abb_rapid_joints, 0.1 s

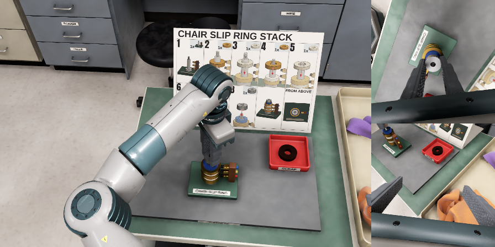R joints 59 23 -43 113 -115 82 25, 637 28 191, 34 66 -67, 75 -62 -23, 128. L joints 84 55 -71 86 -95 104 165, 645 446 139, 0 1 -100, 69 72 1, 30. Torso joints 687. Camera 72 284 1013, 58 23 -78, 31 -95 -5
T_ROB_R: MoveAbsJ [59.5,22.9,-42.8,113.0,-114.9,82.0,25.0], vmax, fine, tool0;
T_ROB_R: g_MoveTo 128.0;
T_ROB_L: MoveAbsJ [83.9,55.5,-71.0,86.0,-95.1,103.6,165.3], vmax, fine, tool0;
T_ROB_L: g_MoveTo 30.1;
Set_torso [686.7];

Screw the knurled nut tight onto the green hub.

T_ROB_L: MoveAbsJ [83.2,55.6,-71.1,86.0,-95.4,102.8,165.3], vmax, fine, tool0;
T_ROB_L: g_MoveTo 19.4;
